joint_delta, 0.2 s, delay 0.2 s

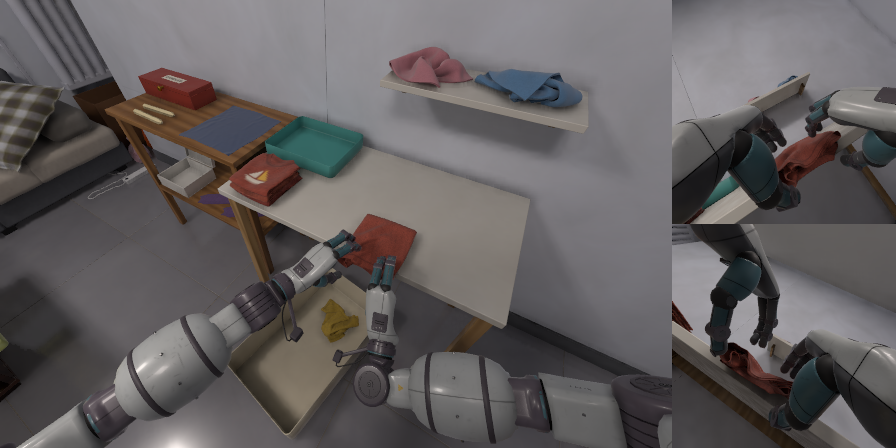R joints 71 31 -107 102 -72 -99 105, 627 -26 747, 96 -10 -27, 28 10 96, 61, tips 21 16 153, 30 98 155, 6 99 155. L joints 24 38 -28 115 0 -4 30, 633 81 768, 64 -45 -63, -52 36 -78, 74, tips 21 -11 153, 30 -105 155, 5 -105 155. Torso joints 429. Base. Head 12 48. Camera 216 17 1380, 65 14 -74, 21 -98 0

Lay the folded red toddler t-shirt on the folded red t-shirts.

R495497505487482500501488t500508500i500492500m500495499 L500500500499500501500501t500500500i500500500m500500500 B500500500 E500500
